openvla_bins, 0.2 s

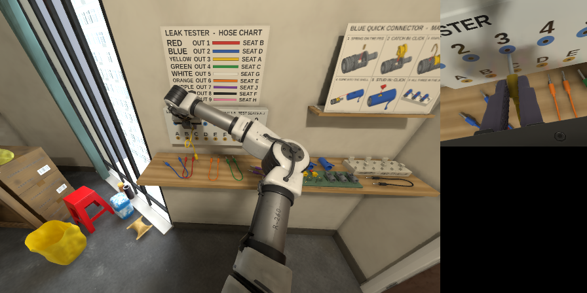R -127 -93 680, 3 26 97, 100 2 -4, 13. Base. Camera 1365, 0 -84 -54

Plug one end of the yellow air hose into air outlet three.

128 124 133 128 128 128 0 128 128 128
